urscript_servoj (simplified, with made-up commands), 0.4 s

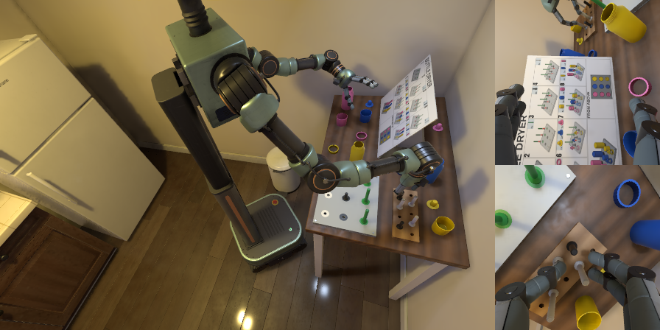R joints 18 30 65 34 -79 -17, 526 -461 105, 14 7 -99, 99 7 15, 26, tips 0 -23 145, 12 21 147, -12 21 146. L joints 40 -7 37 62 -70 -79, 640 -38 215, 16 -88 -44, -35 36 -86, 126, tips 0 75 145, 12 -74 147, -12 -74 147. Torso joints 941. Base. Camera -36 -755 994, 7 63 -77, 90 -37 -23
right: servoj([0.3215, 0.5175, 1.1297, 0.5896, -1.3776, -0.2985])
right: rq_move(202)
right: set_thumb([0.000, -0.023, 0.145])
right: set_index([0.012, 0.021, 0.147])
right: set_middle([-0.012, 0.021, 0.146])
left: servoj([0.7043, -0.1147, 0.6429, 1.0760, -1.2298, -1.3803])
left: rq_move(0)
left: set_thumb([0.000, 0.075, 0.145])
left: set_index([0.012, -0.074, 0.147])
left: set_middle([-0.012, -0.074, 0.147])
set_torso([0.941])
set_base([0.000, 0.000, 0.0000])

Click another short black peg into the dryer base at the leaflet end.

right: servoj([0.3272, 0.5008, 1.0901, 0.5690, -1.3446, -0.3132])
right: rq_move(213)
right: set_thumb([0.000, -0.019, 0.144])
right: set_index([0.012, 0.017, 0.146])
right: set_middle([-0.012, 0.017, 0.145])
